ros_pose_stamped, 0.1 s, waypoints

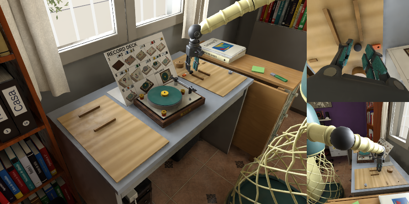R 812 -44 52, 0 0 -100, 34 94 0, 38. Base. Camera -58 887 734, 64 -46 -61, -59 -81 -1
pose: {position: {x: 0.8119, y: -0.0436, z: 0.0523}, orientation: {x: 0.171, y: 0.985, z: 0.000, w: 0.000}}
gripper: {position: 0.0377}
base: {forward: 0.0000, left: 0.0000, turn_left: 0.000}

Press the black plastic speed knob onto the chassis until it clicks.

pose: {position: {x: 0.8119, y: -0.0433, z: 0.0525}, orientation: {x: 0.165, y: 0.986, z: 0.000, w: 0.001}}
base: {forward: 0.0004, left: 0.0000, turn_left: 0.000}
